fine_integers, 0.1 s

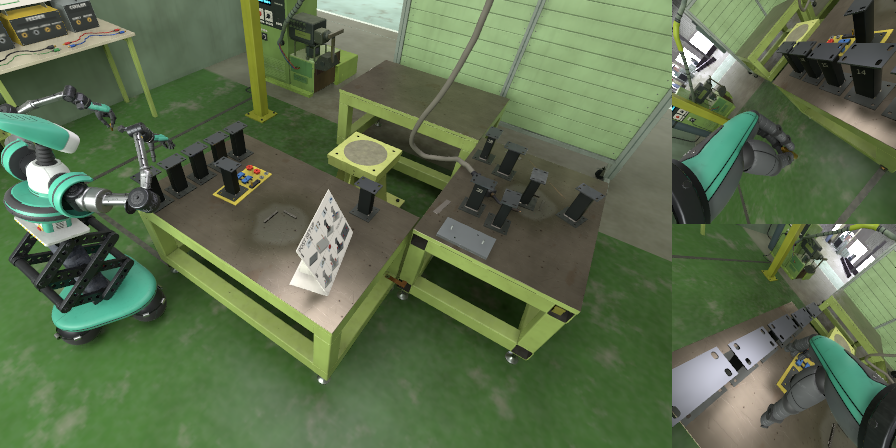R 502 -209 333, 0 0 -100, 94 34 0, 96, tips 15 -12 123, 21 106 124, 4 106 125, -13 107 122, -28 104 102. L 499 212 333, 0 0 -100, -94 34 0, 0, tips 15 -41 124, 24 -54 126, 6 -54 125, -10 -42 57, -22 -42 51. Base. Camera -261 -1711 1414, 59 36 -72, 56 -83 6
50199,-20862,33258,17986,25740,-62,9600,1507,-1201,12308,2109,10569,12422,396,10624,12529,-1254,10676,12160,-2816,10442,10219,49880,21213,33251,-18007,25732,-61,0,1543,-4065,12420,2424,-5436,12578,572,-5440,12490,-1038,-4173,5666,-2182,-4174,5128,0,0,0

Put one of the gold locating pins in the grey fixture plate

50218,-20941,33232,17991,25750,-41,9600,1493,-1193,12310,2113,10562,12425,393,10616,12531,-1256,10666,12164,-2816,10434,10224,49896,21135,33265,-18004,25722,-39,0,1589,-4963,12160,2276,-4921,12397,617,-5068,12363,-1059,-4193,5656,-2127,-4135,5140,-14,-2381,4
